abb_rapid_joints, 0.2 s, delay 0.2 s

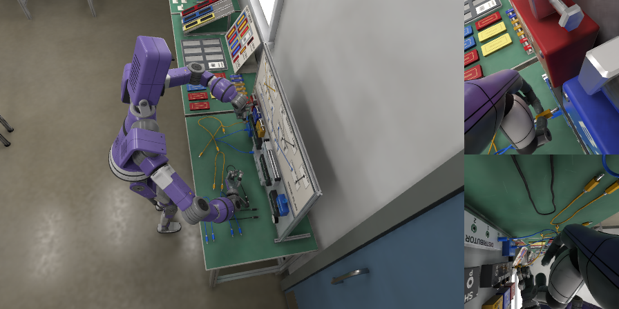R joints 70 54 -108 75 17 56 -107, 457 -150 146, 52 76 39, -32 60 -73, 6, tips 18 32 106, 18 62 107, 6 44 74, -10 41 66. L joints 81 32 -81 82 58 -89 144, 548 151 150, 20 -42 -89, -3 -91 42, 0, tips 18 -35 106, 19 -56 108, 6 -45 62, -10 -43 56. Torso joints 525. Base. Camera 153 -886 1576, 17 50 -85, 98 -19 8
T_ROB_R: MoveAbsJ [69.6,53.8,-107.5,75.4,17.0,56.0,-107.2], vmax, fine, tool0;
T_ROB_R: g_MoveTo 6.3;
T_ROB_R: Set_thumb [17.7,31.6,106.2];
T_ROB_R: Set_index [17.9,62.2,107.3];
T_ROB_R: Set_middle [6.1,43.5,74.3];
T_ROB_R: Set_ring [-10.1,40.6,66.0];
T_ROB_L: MoveAbsJ [81.2,32.2,-80.5,82.3,57.8,-89.2,144.3], vmax, fine, tool0;
T_ROB_L: g_MoveTo 0.3;
T_ROB_L: Set_thumb [18.1,-34.9,105.8];
T_ROB_L: Set_index [18.8,-55.6,108.1];
T_ROB_L: Set_middle [6.5,-44.9,62.3];
T_ROB_L: Set_ring [-9.9,-43.3,56.2];
Set_torso [525.2];
Set_base [0.0,0.0,0.0];

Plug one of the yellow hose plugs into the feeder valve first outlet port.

T_ROB_R: g_MoveTo 6.6;
T_ROB_R: Set_thumb [17.4,30.9,106.7];
T_ROB_R: Set_index [18.5,62.8,107.7];
T_ROB_R: Set_middle [6.1,43.8,74.9];
T_ROB_R: Set_ring [-10.1,40.8,66.2];
T_ROB_L: MoveAbsJ [81.4,31.3,-80.4,80.3,57.8,-88.9,143.4], vmax, fine, tool0;
T_ROB_L: g_MoveTo 0.0;
T_ROB_L: Set_thumb [18.8,-39.8,103.2];
T_ROB_L: Set_index [19.6,-50.7,106.1];
T_ROB_L: Set_middle [6.4,-44.9,62.2];
T_ROB_L: Set_ring [-9.8,-42.9,56.5];
Set_base [-0.1,0.1,0.0];
